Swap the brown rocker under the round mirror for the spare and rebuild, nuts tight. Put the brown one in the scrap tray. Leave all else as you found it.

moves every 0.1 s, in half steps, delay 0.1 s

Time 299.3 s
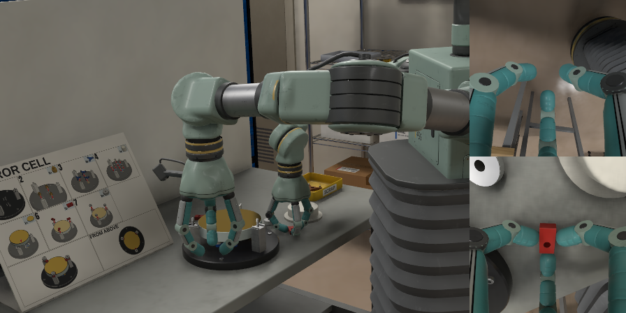C516 R524662643500600500593500463019t500482633i515509633m485509633e553586705 L480610510500600500499500600029t500523646i520489647m481489647e536544466

Rt500500499i499499499m501499499
Rt500502497i496497496m503498497
Rm504498497
Rt500504498i495497497
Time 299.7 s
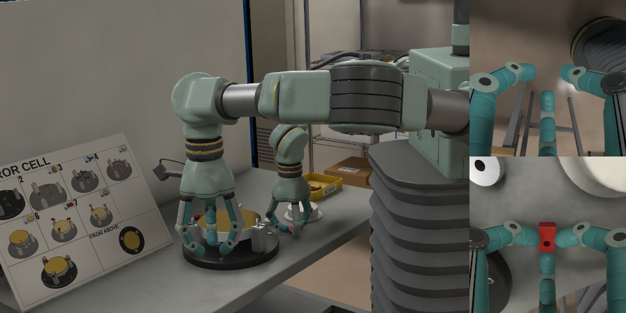C516 R525662643500600500593500463017t500482633i514508633m486508632e553586705 L480610510500600500499500600029t500523646i520489647m481489647e536544466

hold
R502486499500496500500i496496498
R501466496500488500500
R494438486500476500500i496495497
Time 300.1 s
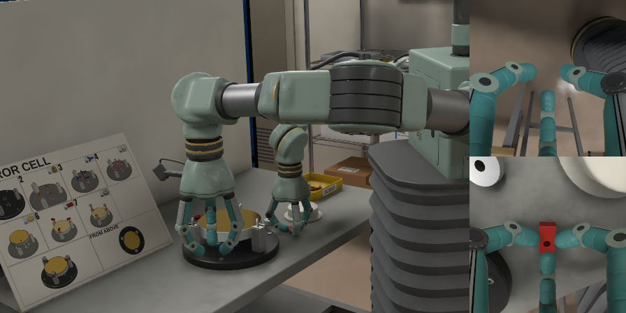C516 R525661643500600500593500464016t500483633i513509633m487508632e553585705 L480610510500600500499500600029t500523646i520489647m481489647e536544466

R481412465500464500500
R469394437500456500500
R455386403500450500500i497495497m502499500
R447392384502448501500t500503498m501499500
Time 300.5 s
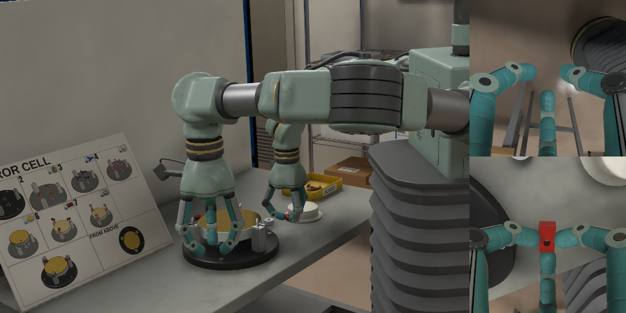C516 R521648637500600499598500482016t500482633i513508633m487508632e544577700 L480610510500600500499500600029t500523646i520489647m481489647e536544466

R441406374502446501500
R444422379500448500500e406442389 Le497502503
R450436394500450500500
R459450413500454500500
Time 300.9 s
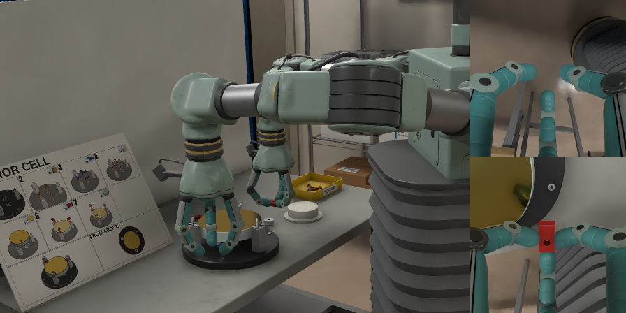C516 R511633617500600500599500512016t500482633i514508633m487508632e528568683 L480610510500600500499500600029t500523646i520489647m481489647e536544466

R470466433500462500500
R481486453498472499500
R489502474498484501500
R495512488
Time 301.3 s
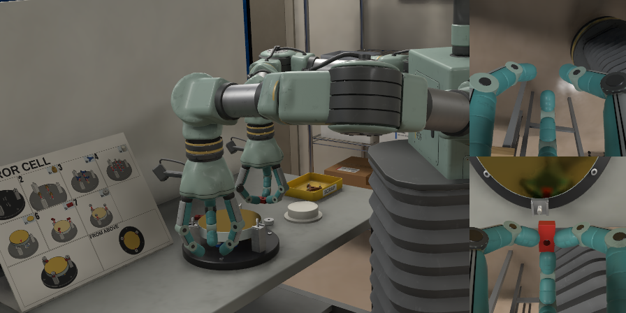C516 R506628606501600500595499532016t500482633i514508633m487508632e523564674 L480610510500600500499500600029t500523646i520489647m481489647e536544466

R501516498
R502512501
hold
hold
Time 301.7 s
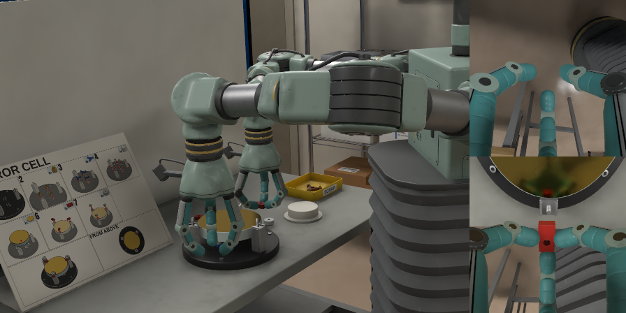C516 R505631605500600500594500534016t500482633i514508633m487508632e522566674 L480610510500600500499500600029t500523646i520489647m481489647e536544466

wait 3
R503498503
Rm500499500
R503498503
hold
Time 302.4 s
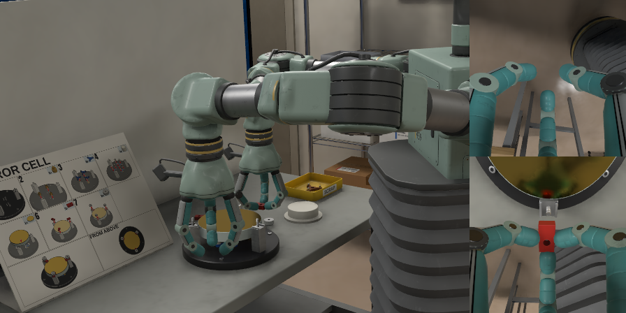C516 R505631606500600500594500534016t500482633i514508633m487507632e522566674 L480610510500600500499500600029t500523646i520489647m481489647e536544466

hold
R498506506
R493514508500502500500
R490522512
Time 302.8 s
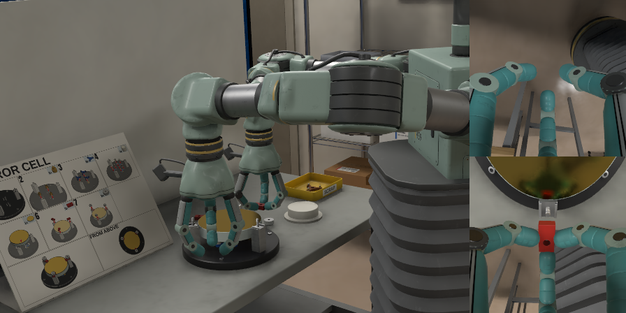C516 R505632606500600500594500534016t500482633i514508633m487507632e523566674 L480610510500600500499500600029t500523646i520489647m481489647e536544466

R488526511
R493524510
R496518507
R499510504
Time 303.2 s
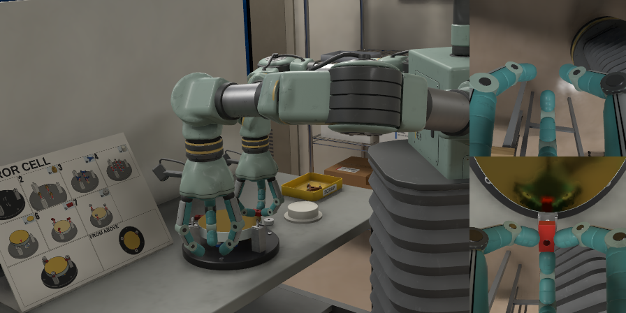C516 R503636608500600500594500533016t500482633i514508633m487507632e523569675 L480610510500600500499500600029t500523646i520489647m481489647e536544466

R501504502
hold
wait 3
R503498503
R503500503
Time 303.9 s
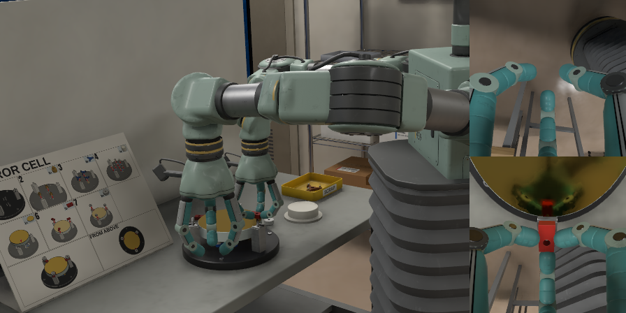C516 R503637608500600500594500533016t500482633i514508633m487507632e523569675 L480610510500600500499500600029t500523646i520489647m481489647e536544466

R503502503
R502504501
hold
R502502501
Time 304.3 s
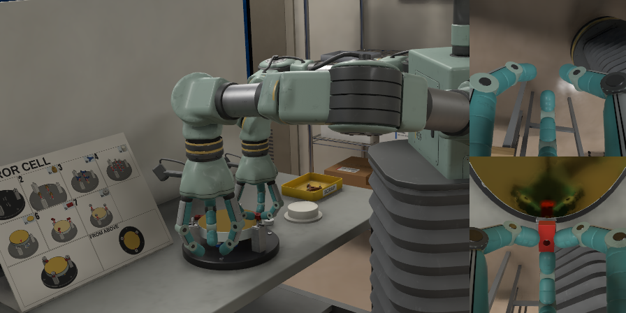C516 R503638608500600500594500533016t500482633i514508633m487507632e523570675 L480610510500600500499500600029t500523646i520489647m481489647e536544466

R502502501
R502504501
R502506501
R502508501
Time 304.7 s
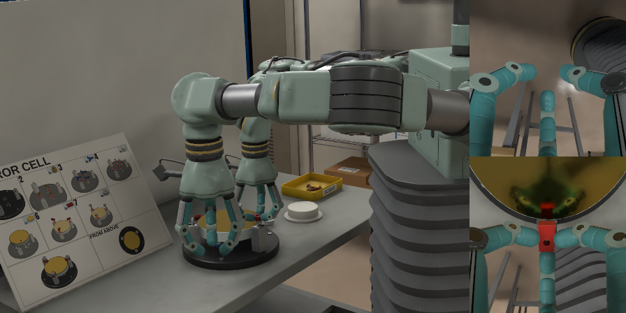C516 R503639608500600500594500533016t500482633i514508633m487507632e523571675 L480610510500600500499500600029t500523646i520489647m481489647e536544466

R502510501
R502510501
R502510501
R503506503
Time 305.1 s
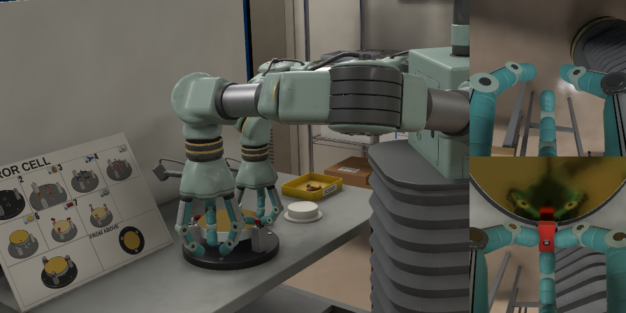C516 R503641608500600500594500533016t500482633i514508633m487507632e523572675 L480610510500600500499500600029t500523646i520489647m481489647e536544466

R503504503
hold
hold
hold
R502498501
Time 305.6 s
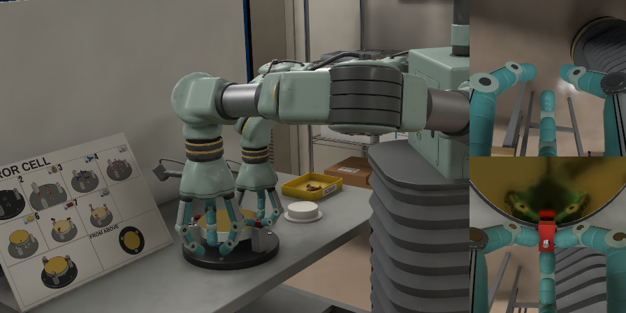C516 R503641608500600500594500533016t500482633i514508633m487507632e523572675 L480610510500600500499500600029t500523646i520489647m481489647e536544466

R500498500
R500500500
R502502501
R501504502
Rt500503498i498497498
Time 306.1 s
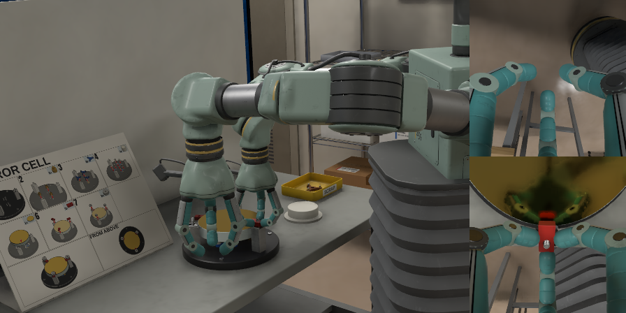C516 R503642608500600500594500533016t500482633i513508633m487507632e523573675 L480610510500600500499500600029t500523646i520489647m481489647e536544466

Rt500501499i499499499
Rt500499500i501500500m499500500
Rt500497500i502501500m498501500
Rt500496500i504502500m497502500
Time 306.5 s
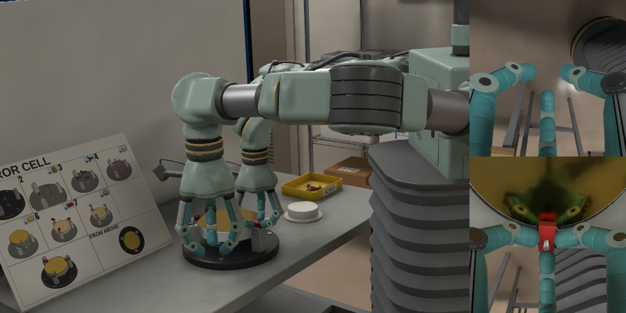C516 R503642608500600500594500533018t500481633i514509633m485508633e523573675 L480610510500600500499500600029t500523646i520489647m481489647e536544466

Rt500495500i505502500m496503500
R504498501t500493500i508504500m493505500
Rt500495500i506503500
Rt500498500
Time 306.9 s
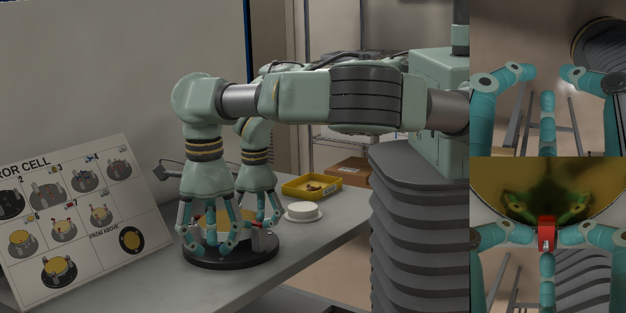C516 R503642609500600500594500533033t500474633i521512633m479512633e523573675 L480610510500600500499500600029t500523646i520489647m481489647e536544466

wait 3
R502498501
hold
hold
R504478501
R503456505500496500500
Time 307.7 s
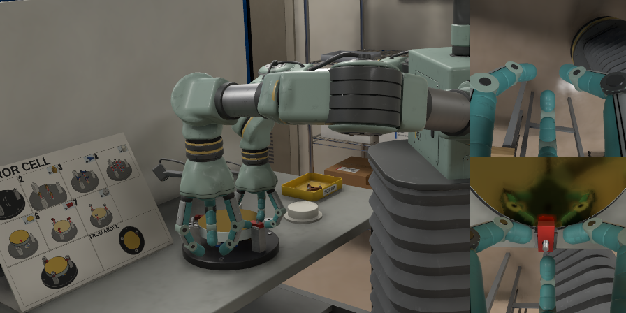C516 R503642609500600500594500533035t500474633i522513633m478513633e523573675 L480610510500600500499500600029t500523646i520489647m481489647e536544466

R492438529500472500500
R478438560500444500500
R461454597500414500500e539436557
R451474623500396500500
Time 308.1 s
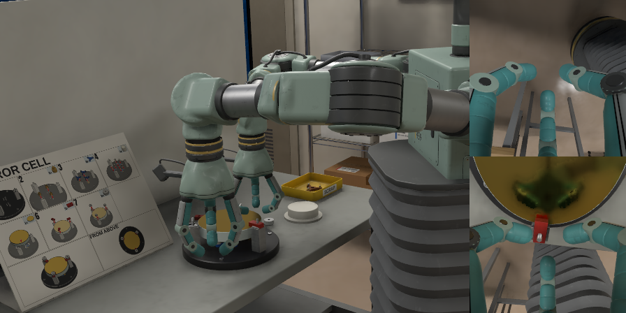C516 R500633616500600500583500555036t500474633i522513633m478513633e527564681 L480610510500600500499500600029t500523646i520489647m481489647e536544466

R445490636500386500500
R442498639500384500500
R443500637500384500500
R445500632499384502500
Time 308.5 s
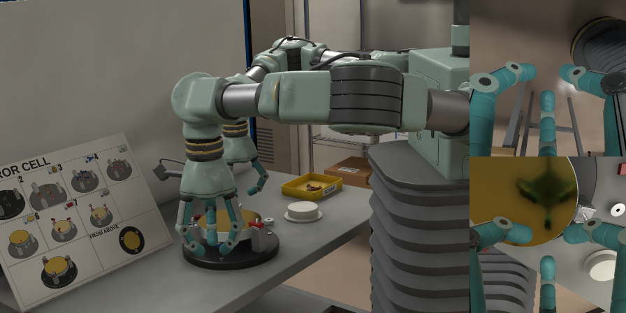C516 R491632638501600500534500594036t500474633i522513633m478513633e535559691 L480610510500600500499500600029t500523646i520489647m481489647e536544466

R446502628499384502500
R450526619501378502500
R456556608501370502500
R464584585502364501500
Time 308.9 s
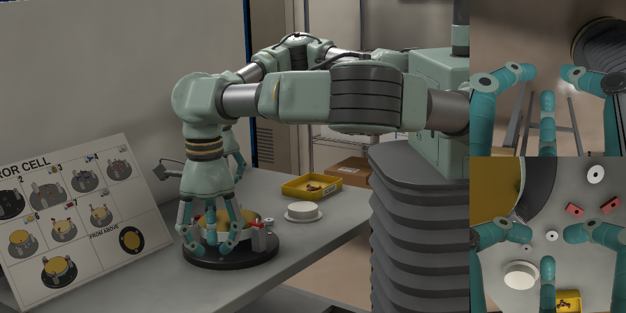C516 R482636658500600499469501595036t500474633i522513633m478513633e539559696 L480610510500600500499500600029t500523646i520489647m481489647e536544466

R474594561502362501500
R484588533500374500500
R494574515499392502500
R501546504499428502500
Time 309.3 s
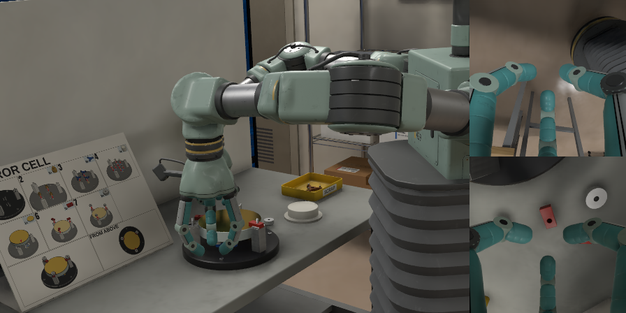C516 R478651666501600500414501551036t500474633i522513633m478513633e538566695 L480610510500600500499500600029t500523646i520489647m481489647e536544466

R502522501501460502500
R502506499
hold
hold
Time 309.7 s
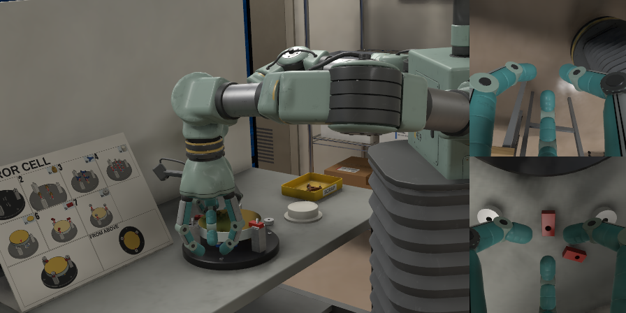C516 R478654666500600500406500535036t500474633i522513633m478513633e537567694 L480610510500600500499500600029t500523646i520489647m481489647e536544466

hold
hold
hold
R503496497
R503494497
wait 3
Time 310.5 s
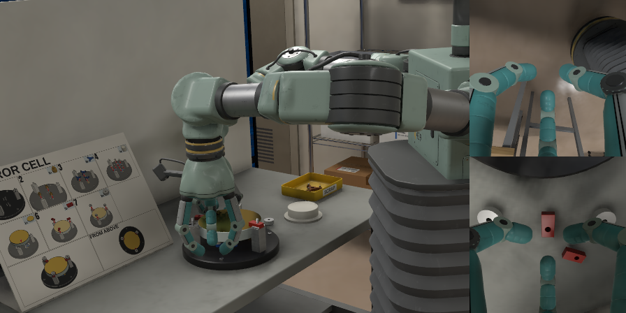C516 R478654666500600500406500535036t500474633i522513633m478513633e537567694 L480610510500600500499500600029t500523646i520489647m481489647e536544466

R502508499500502500500
R504520501
R504532501
R503538503500502500500
R501534502
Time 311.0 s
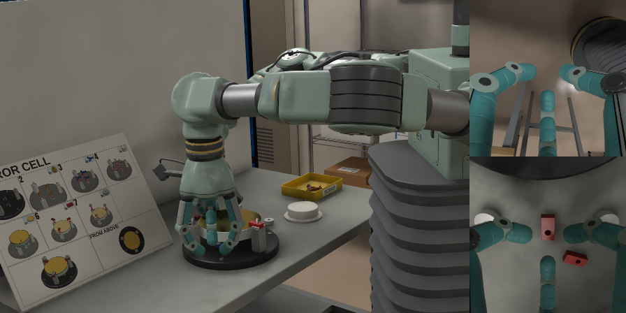C516 R478657666500600500407500536036t500474633i522513633m478513633e537570694 L480610510500600500499500600029t500523646i520489647m481489647e536544466

R501526502
R502516501
hold
R502500499
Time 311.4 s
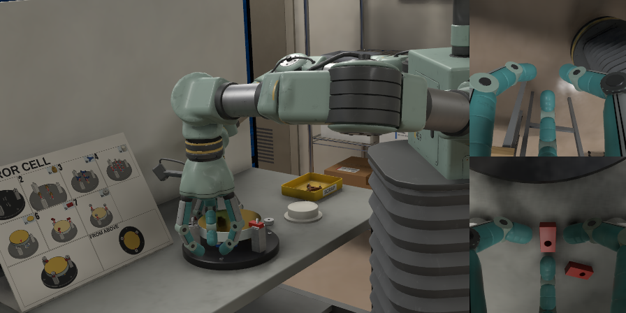C516 R478662666500600500407500537036t500474633i522513633m478513633e536572693 L480610510500600500499500600029t500523646i520489647m481489647e536544466

Rt500505500i496498500m504498500
Rt500506500i495497500m504497500
Rm504497500
Rt500504500i495497500m504497500
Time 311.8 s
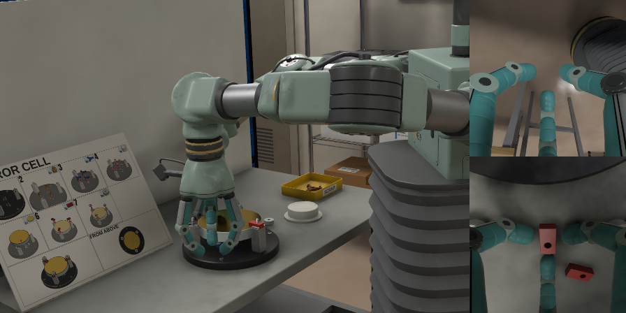C516 R478662666500600500407500537027t500479633i519511633m481511633e536572693 L480610510500600500499500600029t500523646i520489647m481489647e536544466

R504496501i495497500m505498500
Rt500503500i495497500m505498500
Rt500504500i495497500m505498500
Rt500502500i499500500m502499500
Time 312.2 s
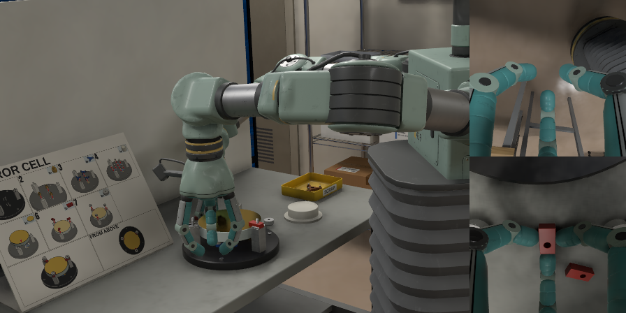C516 R478662666500600500407500537018t500482633i514508633m485509633e536572693 L480610510500600500499500600029t500523646i520489647m481489647e536544466

Rt500501498i497498497m503498498
Rt500502497i495497496m504497496
hold
Ri496497497m503499498
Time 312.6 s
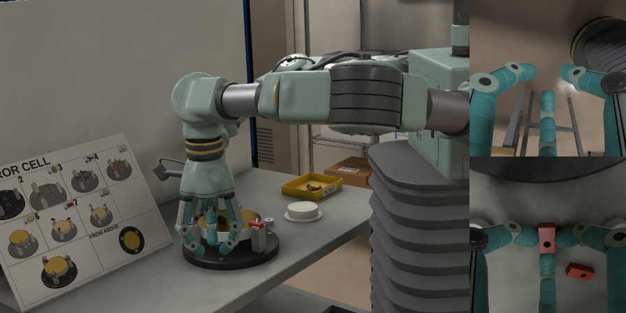C516 R478662666500600500407500537016t500482633i513508633m487507632e536572693 L480610510500600500499500600029t500523646i520489647m481489647e536544466

hold
hold
R502476499500506500500i496496497
R502452499500512500500
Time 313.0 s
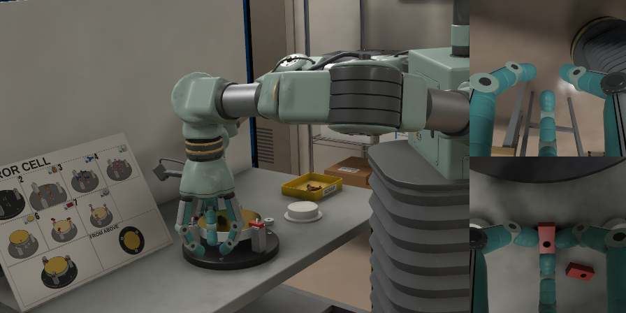C516 R478662666500600500407500537016t500482632i513508633m487507631e536572693 L480610510500600500499500600029t500523646i520489647m481489647e536544466

R505414491500520500500t500503498
R513386479500524500500
R531370459500530500500
R550370444500532500500
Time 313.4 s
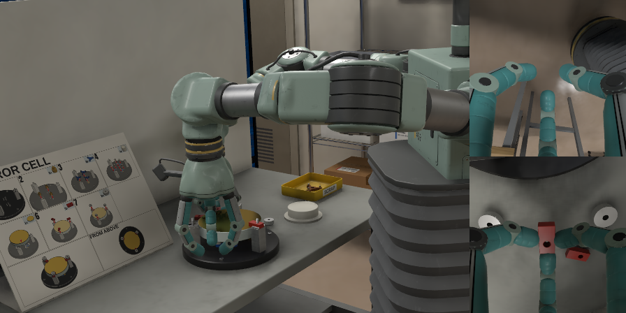C516 R479649665500600500411500547016t500482632i513508633m487508631e539563695 L480610510500600500499500600029t500523646i520489647m481489647e536544466

R558388432500532500500
R557410427500530500500
R549440433501526498500
R541464445501522498500i497495497m501499500
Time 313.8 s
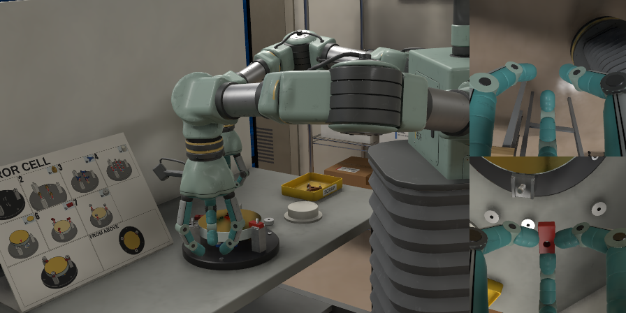C516 R487632654499600500421499561016t500482632i513508633m487507631e541555697 L480610510500600500499500600029t500523646i520489647m481489647e536544466

R529488467t500502499i498496498m500500501
R518504482
R508512494498502499500
R505512497
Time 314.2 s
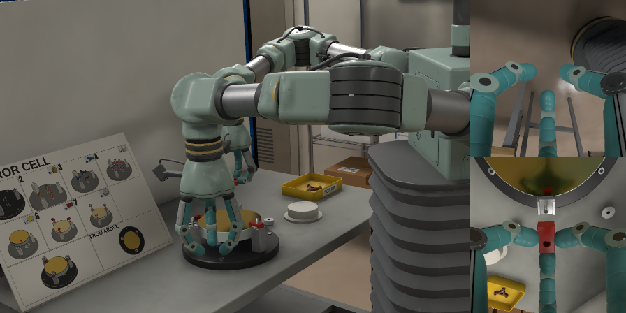C516 R491630648500600500426500567017t500481633i513508633m487508632e541554696 L480610510500600500499500600029t500523646i520489647m481489647e536544466

hold
hold
hold
hold
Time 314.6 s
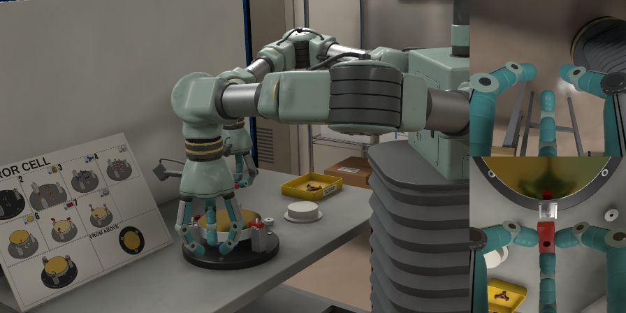C516 R491631648500600500426500567017t500481633i513508633m487508632e541555696 L480610510500600500499500600029t500523646i520489647m481489647e536544466

R502504494
R500512487500502500500
R497520482
R497524482500504500500
R498524487
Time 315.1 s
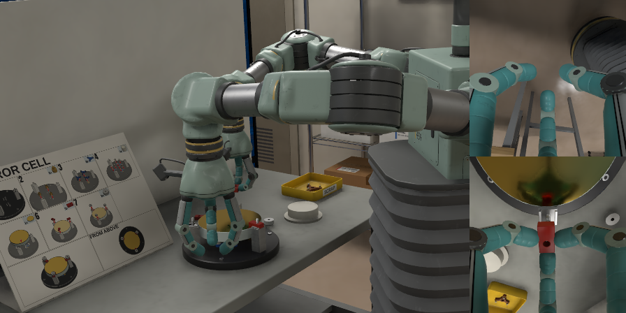C516 R491634646500600500427501568017t500481633i513508633m487508632e539557695 L480610510500600500499500600029t500523646i520489647m481489647e536544466

R500520492
hold
hold
hold
